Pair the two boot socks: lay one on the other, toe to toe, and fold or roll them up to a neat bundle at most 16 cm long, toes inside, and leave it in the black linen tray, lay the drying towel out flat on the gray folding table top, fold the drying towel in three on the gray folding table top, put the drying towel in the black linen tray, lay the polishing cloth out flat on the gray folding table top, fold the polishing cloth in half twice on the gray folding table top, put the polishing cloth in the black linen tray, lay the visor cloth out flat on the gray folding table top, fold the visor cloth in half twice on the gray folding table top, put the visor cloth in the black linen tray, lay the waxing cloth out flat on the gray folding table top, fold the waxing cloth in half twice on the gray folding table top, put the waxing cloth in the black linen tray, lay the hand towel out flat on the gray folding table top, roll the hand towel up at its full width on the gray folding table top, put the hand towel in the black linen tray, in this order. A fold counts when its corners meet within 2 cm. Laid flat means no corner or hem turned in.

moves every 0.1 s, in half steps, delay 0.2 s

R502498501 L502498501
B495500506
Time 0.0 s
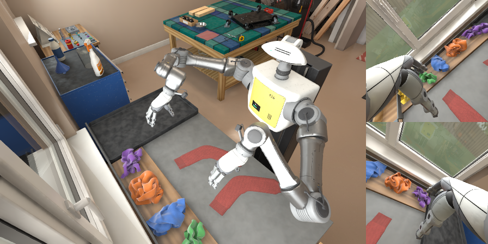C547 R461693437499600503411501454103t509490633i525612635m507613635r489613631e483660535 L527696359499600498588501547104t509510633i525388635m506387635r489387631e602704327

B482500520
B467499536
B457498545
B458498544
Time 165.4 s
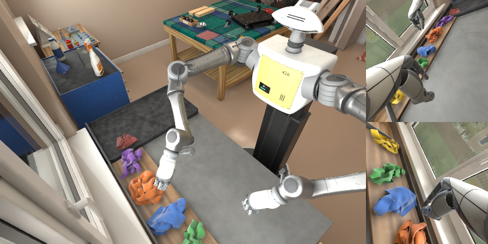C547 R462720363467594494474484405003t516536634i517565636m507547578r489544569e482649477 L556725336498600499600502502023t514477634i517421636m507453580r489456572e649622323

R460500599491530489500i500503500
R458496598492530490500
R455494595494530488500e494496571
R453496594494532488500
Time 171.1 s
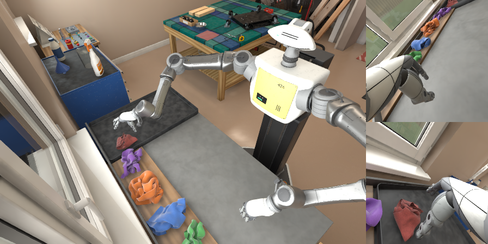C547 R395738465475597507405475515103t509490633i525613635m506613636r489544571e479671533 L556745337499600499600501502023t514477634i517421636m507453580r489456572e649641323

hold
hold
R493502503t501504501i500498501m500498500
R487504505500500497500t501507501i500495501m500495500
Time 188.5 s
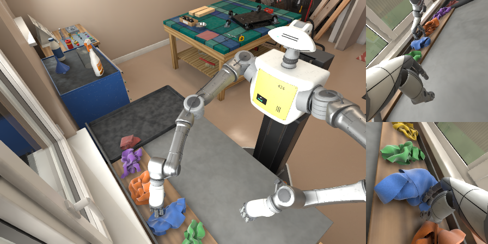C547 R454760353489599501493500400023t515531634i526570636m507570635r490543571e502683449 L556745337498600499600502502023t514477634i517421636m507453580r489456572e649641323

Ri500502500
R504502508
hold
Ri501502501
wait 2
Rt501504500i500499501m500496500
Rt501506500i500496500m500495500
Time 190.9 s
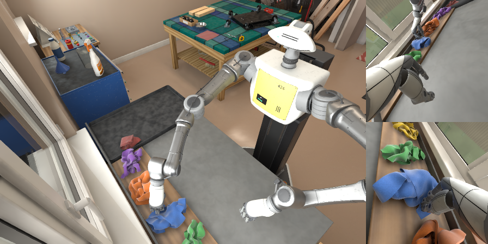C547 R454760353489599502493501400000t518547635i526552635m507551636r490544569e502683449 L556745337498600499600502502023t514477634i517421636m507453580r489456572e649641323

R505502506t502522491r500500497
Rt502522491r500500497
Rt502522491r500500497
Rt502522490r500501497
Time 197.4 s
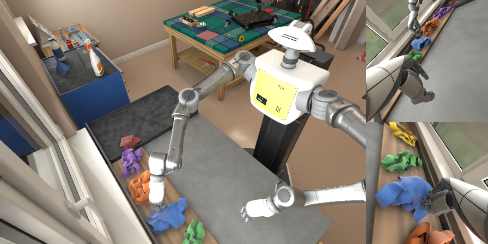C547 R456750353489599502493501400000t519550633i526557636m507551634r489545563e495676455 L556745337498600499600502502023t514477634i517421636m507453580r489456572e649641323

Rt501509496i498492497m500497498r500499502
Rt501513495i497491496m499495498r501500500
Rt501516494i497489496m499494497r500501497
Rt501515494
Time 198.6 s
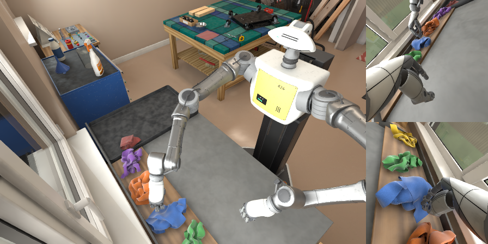C547 R455751353491600499495498400000t518547633i526560636m507557634r489545567e495677455 L556745337498600499600502502023t514477634i517421636m507453580r489456572e649641323

R499506509492494494500
R498504510492494494500
R498506510493494495500
hold
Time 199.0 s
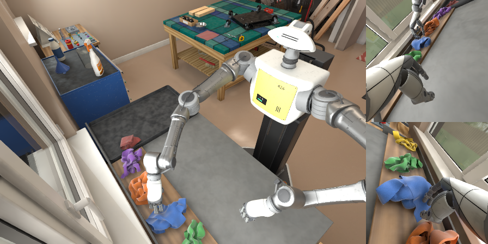C547 R454753353495600493500493400023t515531634i526570636m507570635r489543572e496681455 L556745337498600499600502502023t514477634i517421636m507453580r489456572e649641323

R504498505498498499500
hold
hold
hold
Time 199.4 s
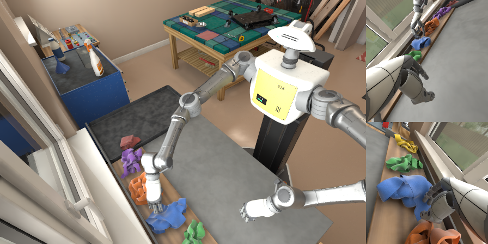C547 R454754354498599490502490401024t515530634i526571636m507571635r489543572e497683454 L556745337498600499600502502023t514477634i517421636m507453580r489456572e649641323

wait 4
R504498508
R504502508
R505508506
R507510505
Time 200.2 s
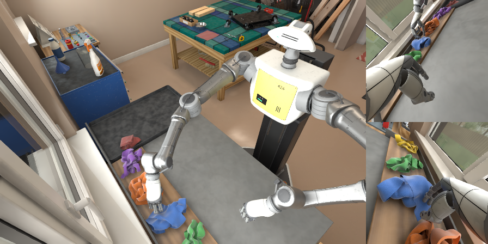C547 R454754354498600490502490400024t515530634i526571636m507571635r489543572e497683454 L556745337498600499600502502023t514477634i517421636m507453580r489456572e649641323

R505512506
R505512506
R505510506
R505506506
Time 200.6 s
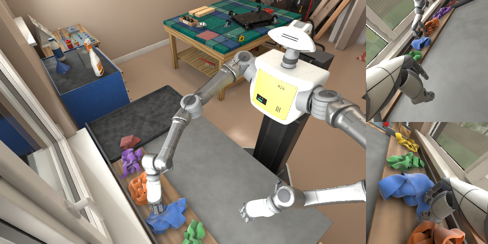C547 R454757354498600490502490400024t515530634i526571636m507571635r489543572e499685453 L556745337498600499600502502023t514477634i517421636m507453580r489456572e649641323

R505502506
hold
hold
hold
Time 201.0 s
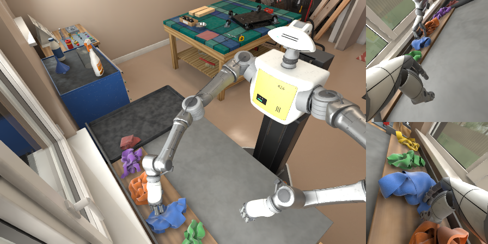C547 R454759354498600490502490400024t515530634i526570636m507571635r489543572e501686451 L556745337498600499600502502023t514477634i517421636m507453580r489456572e649641323

R505498506
R505500506
R505504506
hold
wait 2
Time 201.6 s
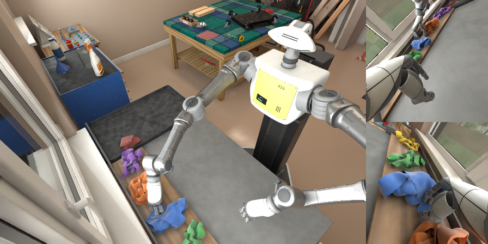C547 R454759354498599490502490400023t515531634i526570636m507571635r489543572e502686449 L556745337498600499600502502023t514477634i517421636m507453580r489456572e649641323

hold
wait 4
Rt500502500i500497500m500498500
R507504507t501505500i500494500m500495500
Ri500494500
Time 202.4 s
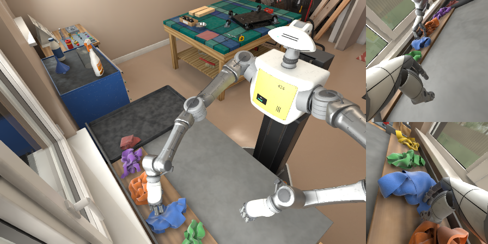C547 R454759354497600491502491400023t515531634i526570636m507571635r489543572e503686448 L556745337498600499600502502023t514477634i517421636m507453580r489456572e648641323

Rt501505500i500494500m500495500
Rt501504500i500493499m500495500
R505504506i500493499m500495500
Rt501503500i500494500m500495500
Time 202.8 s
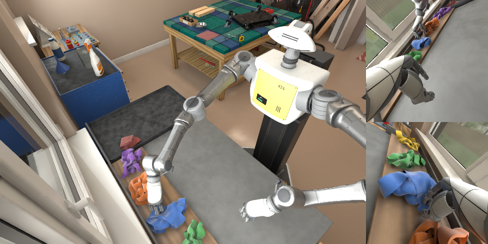C547 R454760354498600491502491400012t516536634i526564636m507565635r489543572e503686449 L556745337498600499600502502023t514477634i517421636m507453580r489456572e648641323

Rt501503500i500495500m500495500
Rt501503500i500495500m500495500
Rt501503501i500494499m500495500
R507504507t500503501m500495500
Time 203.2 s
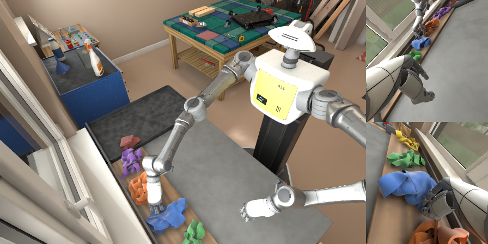C547 R454760354497600490502490400001t517540634i526556636m507559635r489543572e503686448 L556745337498600499600502502023t514477634i517421636m507453580r489456572e649641323

Rt501504500m500494500
Rt501506500
Rt501506500
Rt501507499
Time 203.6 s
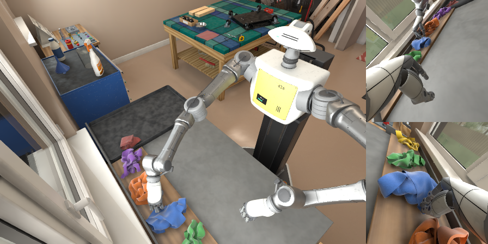C547 R454760354497600490502490400000t517542635i526553635m507553636r489543572e503686448 L556745337498600499600502502023t514477634i517421636m507453580r489456572e648641323

Rt501509497i498495498m499496498r500500499
Rt502517494i497491497m499492496r500500497
R508500506t503524490i495488495m498489493
R508494506t503524490i495488495r500500497
R507486507t503523490r500500497
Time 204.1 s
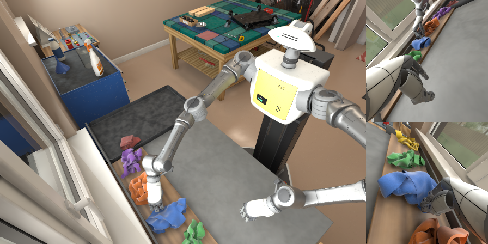C547 R454760354497600490502490400000t518545635i527553635m507551636r489543571e503686448 L556745337498600499600502502023t514477634i517421636m507453580r489456572e648641323

R507476507t503523490i497488495r500500497
R507470507t503523490i497488495r500500497
R509472504t503523490r500501497
R509474504t502522490r500501497
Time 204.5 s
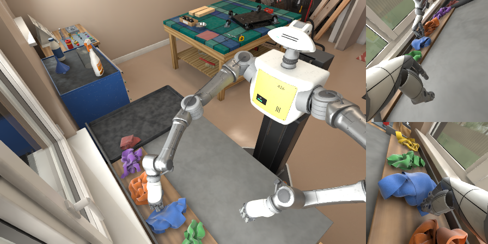C547 R454758354498600491502491400000t518546635i526552635m508549634r489543566e499685453 L556745336498600499600502502023t514477634i517421636m507453580r489456572e649641323

R508474503t500499500i499502501m499505501
R508476503i499503501r500500501
R507482505t500501500r500500504
R504488505r500499506
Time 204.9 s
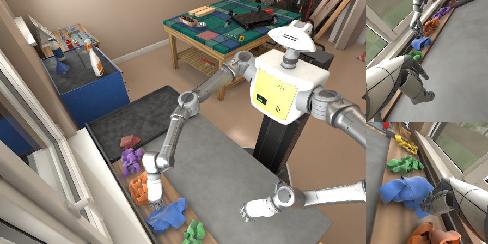C547 R455753353498600490502490400000t518546635i527552635m508550635r489544563e495683456 L556745336498600499600502502023t514477634i517421636m507453580r489456572e649641323

Rt501505498i499499499m500500499
Rt500503499m500500499r500500503
Rt501505498
Rt501511496i499496498m500497499r500500499
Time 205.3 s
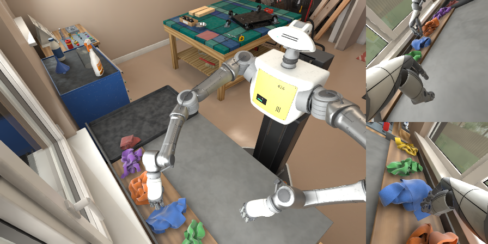C547 R456751353498600490502490400000t518545635i526554636m507554635r489544568e495681457 L556745337498600499600502502023t514477634i517421636m507453580r489456572e649641323

Rt501512496r500500497
Rt501513496i499496498m500496499
Rt501509497i499498499m500498499r500501497
Rt501505498i500500499m500501500r500500499
Rt500503499i500501500m500502500r500500502
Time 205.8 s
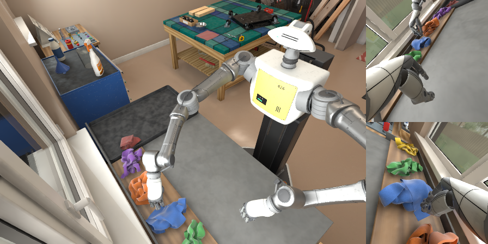C547 R456751353498600490502490400000t518545635i525553635m507552634r489544567e495681457 L556745337498600499600502502023t514477634i517421636m507453580r489456572e649641323

Rt501508498i499499499m499499500
Rt501513496i499497498m499497498r500500501
Rt501512496r500500498
Rt501507498i500499499m501500500r500500499
Rt501508497m500499500
Rt501507498m500499500r500500501
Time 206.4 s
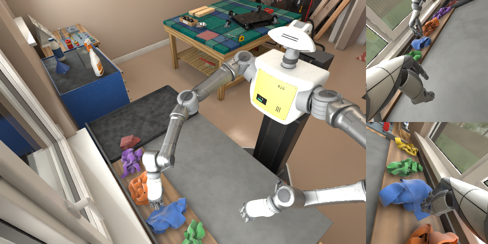C547 R456751353498600490502490400000t518545635i525553635m506552634r489544567e495681457 L556745337498600499600502502023t514477634i517421636m507453580r489456572e649641323

Rt501505498i500500499m499500500r500500501
Rt501507498i499499499m500499500r500500501
Rr500500501
Rt501510497i499498499m500498499
Rt501508497i500499499m500500499r500500499
Rt501506498i500499499r500500499
Rt501509497i500498499m500499499r499500500
Rt501514495i499496498m500496498r500500499
Rt501513496m500497499r500501498
Rt501511497i499498499m500498500
Rt501508497i499499499m500499500r500500499
Rt500503499i500501500m500502501r500499501
Rt500502499i500501500r500499503
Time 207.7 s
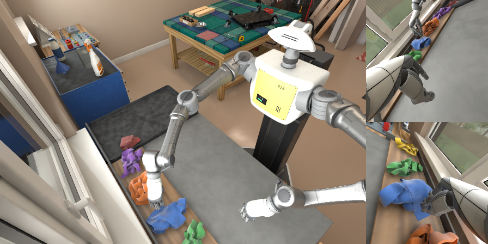C547 R456751353498600490502490400000t518545635i526553635m507552634r489545566e495681457 L556745337498600499600502502023t514477634i517421636m507453580r489456572e649641323

R502500504t500500499i501506502m500504501
R500504503502500501500t499494500i501510501m500511501r500500503
R499506502504500501500t498488499i502516501m500514500r500500503
R497504500504500501500t498487500i500514500m500515500
R495496494503500502500i499511499m500509500e549504441
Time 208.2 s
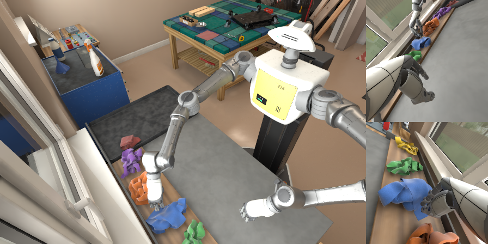C547 R455752353497600491502491400002t517541635i526559636m507560635r489544569e496682456 L556745337498600499600502502023t514477634i517421636m507453580r489456572e649641323

R498500499503502502500i499504499e562506429
R509512509506502499500t500498500e554506445
hold
R508502510
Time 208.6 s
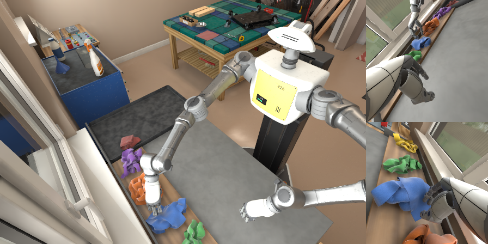C547 R454752351497600494502494400025t515530634i526571635m507572635r489544571e504683446 L556745336498600499600502502023t514477634i517421636m507453580r489456572e649641323

hold
hold
hold
hold
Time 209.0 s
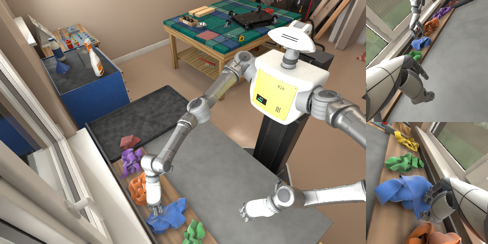C547 R454754352498600495501495400025t515530634i526571635m507572635r489544571e508683442 L556745337498600499600502502023t514477634i517421636m507453580r489456572e649641323

hold
R508500510
R508502510
R509500509
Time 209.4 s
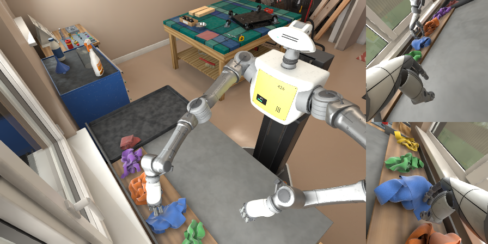C547 R454754352497600495501495400025t515530634i526571635m507572635r489544571e508683442 L556745336498600499600502502023t514477634i517421636m507453580r489456572e649641323

hold
R506496509
Re493510510
R506496509
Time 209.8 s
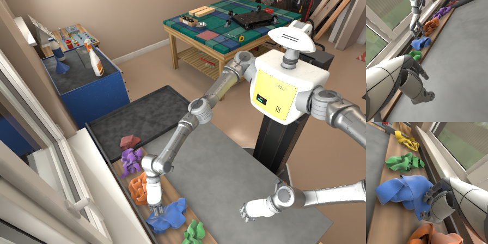C547 R454755352497600495502495400025t515530634i526571635m507572635r489544571e509682441 L556745336498600499600502502023t514477634i517421636m507453580r489456572e649641323

L500498503
hold
hold
R506500509
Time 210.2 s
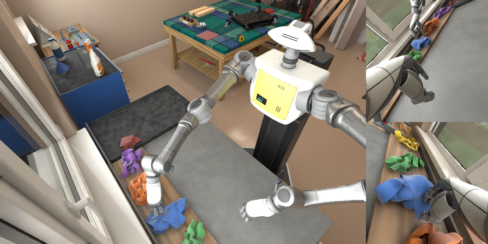C547 R454755352497600495501495400025t515530634i526571635m507572635r489544571e509683442 L556745337499600499600502502023t514477634i517421636m507453580r489456572e649641323

R508504510
R508504510
hold
hold
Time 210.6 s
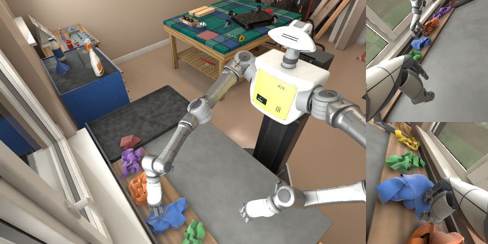C547 R454756352497600495501495400025t515530634i526571635m507572635r489544571e509684442 L556745337498600499600502502023t514477634i517421636m507453580r489456572e649641323

hold
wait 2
Re505498493 B501500500
R508494510 B502500500
R510494510 B503500500
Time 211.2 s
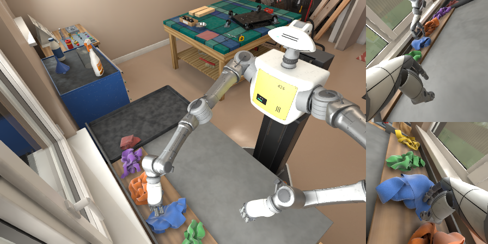C547 R455756352497600495501495400025t515530634i526571635m507572635r489544571e509684442 L556745337498600499600502502023t514477634i517421636m507453580r489456572e649641323

R513496509 B503500500
R510496510 B503500500
R509494511 B503500500
R509496511 B503500500
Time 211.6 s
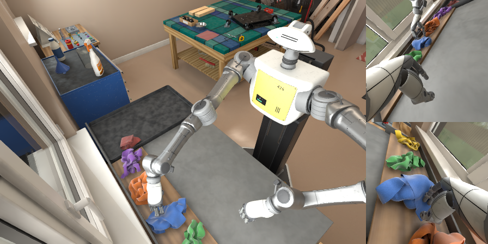C547 R455756352497600495501495400025t515530634i526571635m507572635r489544571e513680435 L555745336498600499600502502023t514477634i517421636m507453580r489456572e648641322

R508496510 B503500500
R506496509
R507496507 B502500500
hold
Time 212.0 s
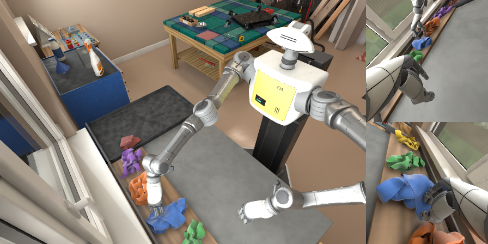C547 R454756353497600495501495400025t515530634i526571635m507572635r489544571e515678432 L554745335498600499600502502023t514477634i517421636m507453580r489456572e647641321

hold
hold
hold
R504504505
R504512505
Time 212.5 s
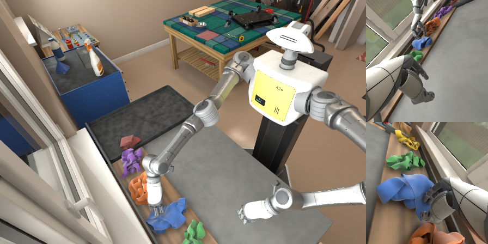C547 R455756353497600495501495400025t515530634i526571635m507572635r489544571e516677431 L554745335498600499600502502023t514477634i517421636m507453580r489456572e646641321

R503516507501498498500
R503512507
R503508507502500501500
hold
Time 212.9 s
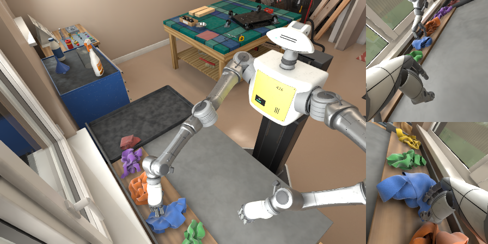C547 R455759352498600496502496400025t515530634i526571635m507572635r489544571e514680433 L554745335498600499600502502023t514477634i517421636m507453580r489456572e646641321

Ri500501500
R505498506
hold
hold
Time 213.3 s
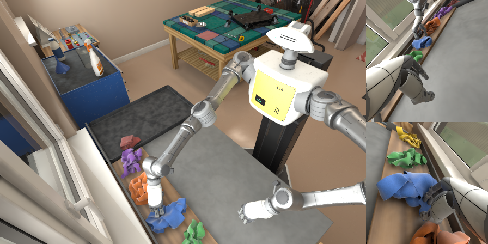C547 R454760353497600497502497400025t515530634i526571635m507571635r489544571e513681434 L554745335498600499600502502023t514477634i517421636m507453580r489456572e646641321

hold
R505500506
R505502506
hold
R503504507
Rm500501500
hold
